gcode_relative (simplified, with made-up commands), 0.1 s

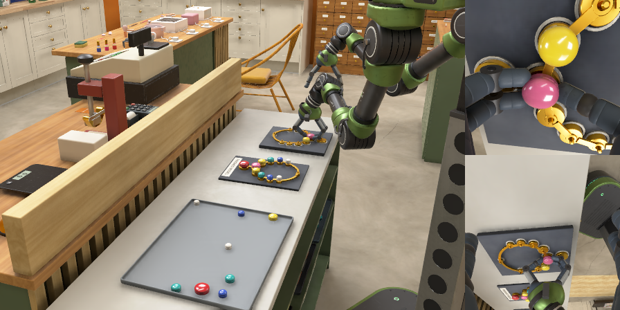R 699 -231 992, -14 22 -97, -84 -54 0, 126, tips 0 -75 146, 12 74 147, -12 74 147. L 568 -24 841, -7 -4 -100, 86 50 -8, 21, tips 0 19 128, 12 -18 129, -12 -19 129. Base. Camera -711 1380 1608, 72 -57 -41, -62 -79 0

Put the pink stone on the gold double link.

T2 G91 G1 X0.0 Y0.0 Z0.0 A0.0 B0.0 C0.0 S6.3
T2 M100 (thumb) 0.0 3.5 1.5
T2 M100 (index) 0.0 -2.2 -0.4
T2 M100 (middle) 0.0 -2.1 0.0
